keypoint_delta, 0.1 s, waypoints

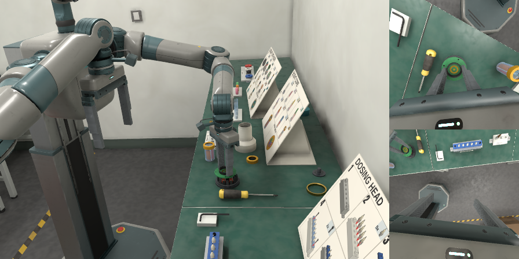R -250 404 859, 0 100 0, -37 0 -93, 128. L 53 718 1126, -1 100 0, -46 0 89, 46. Base. Camera 780, -4 44 90, 100 9 0

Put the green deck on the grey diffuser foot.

R500500500500500500500500500 L507520504505499493496499511 B500501500
